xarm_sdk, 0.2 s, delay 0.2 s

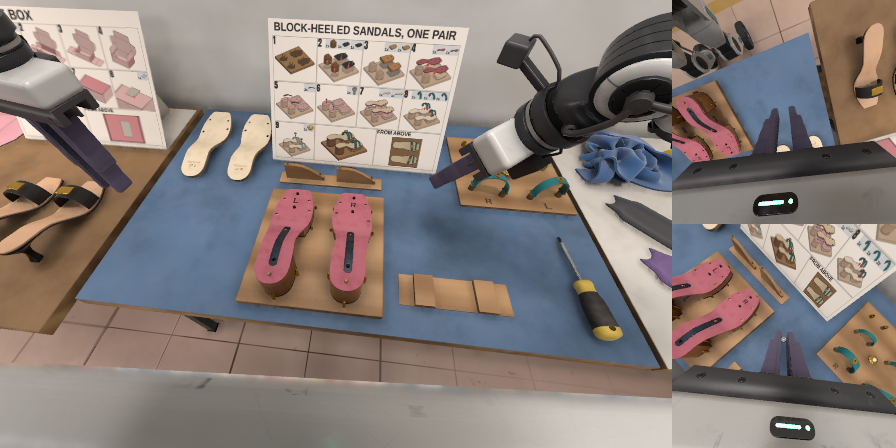R 480 -167 140, 40 28 -87, 59 -81 0, 10. L 410 360 181, 0 0 -100, 26 97 0, 19. Head 3 55. Camera 142 3 467, 57 3 -82, 5 -100 0
right.set_servo_cartesian([480.5, -167.0, 139.6, 179.8, -29.1, 36.0])
right.set_gripper_position(66)
left.set_servo_cartesian([409.7, 359.7, 180.6, 179.7, 0.0, 164.9])
left.set_gripper_position(126)
head.move(2.8, 54.9)

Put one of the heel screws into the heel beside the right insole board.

right.set_servo_cartesian([413.9, -96.3, 139.2, 179.9, -29.0, 51.3])
right.set_gripper_position(54)
left.set_servo_cartesian([410.0, 359.8, 180.5, 179.7, 0.0, 164.9])
